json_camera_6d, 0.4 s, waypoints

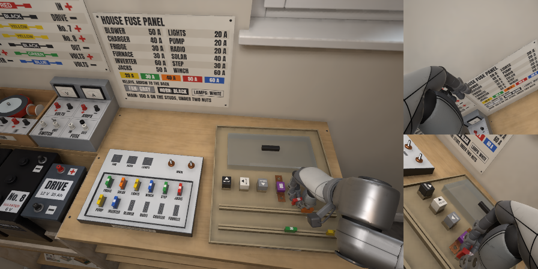R 255 172 639, 4 65 76, -24 -74 64, 2, tips 17 40 134, 26 59 135, 7 58 136, -11 47 60. L -242 -269 360, 3 65 76, -2 76 -65, 104, tips 9 10 133, 25 -112 135, 7 -113 135, -11 -113 131. Base. Camera 711, -3 -65 -76
{"right": {"position": [0.255, 0.172, 0.639], "rotation": [-0.971, 0.203, -0.127, -0.237, -0.735, 0.635], "gripper": 0.002, "thumb": [0.017, 0.040, 0.134], "index": [0.026, 0.059, 0.135], "middle": [0.007, 0.058, 0.136], "ring": [-0.011, 0.047, 0.060]}, "left": {"position": [-0.242, -0.269, 0.360], "rotation": [0.999, 0.000, -0.036, -0.024, 0.759, -0.651], "gripper": 0.104, "thumb": [0.009, 0.010, 0.133], "index": [0.025, -0.112, 0.135], "middle": [0.007, -0.113, 0.135], "ring": [-0.011, -0.113, 0.131]}, "base": [0.000, 0.000, 0.000]}

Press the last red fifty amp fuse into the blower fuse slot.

{"right": {"position": [0.090, 0.170, 0.645], "rotation": [-0.805, 0.466, -0.367, -0.593, -0.602, 0.535], "gripper": 0.000, "thumb": [0.017, 0.055, 0.129], "index": [0.024, 0.051, 0.132], "middle": [0.006, 0.050, 0.132], "ring": [-0.011, 0.046, 0.060]}, "left": {"position": [-0.243, -0.268, 0.359], "rotation": [0.999, -0.001, -0.037, -0.023, 0.760, -0.650], "gripper": 0.104, "thumb": [0.009, 0.010, 0.133], "index": [0.025, -0.112, 0.135], "middle": [0.007, -0.113, 0.135], "ring": [-0.011, -0.113, 0.131]}, "base": [0.000, 0.000, 0.000]}
